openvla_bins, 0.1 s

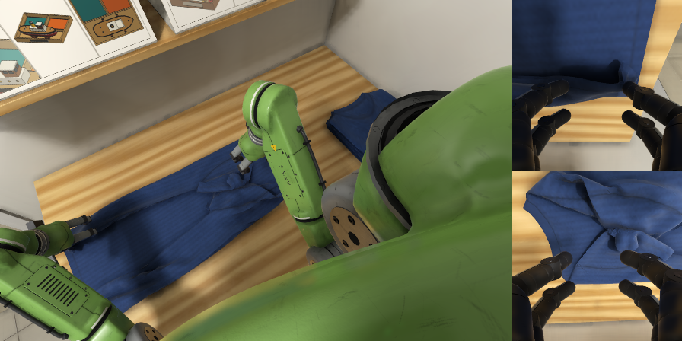R -3 -33 653, -11 29 95, -86 45 -24, 49, tips 18 -33 147, 18 33 147, -18 33 146, -18 -33 146. L -477 170 640, -19 14 97, -86 45 -24, 55, tips 18 34 147, 18 -37 147, -18 -38 147, -18 38 147. Base. Camera 1513, 0 -46 -89

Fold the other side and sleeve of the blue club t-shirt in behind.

128 128 128 128 128 128 102 128 128 128 128 128 128 128 128 128 128 128 128 129 132 131 128 128 128 92 128 126 128 128 129 128 128 129 128 128 127 128 128 128 128
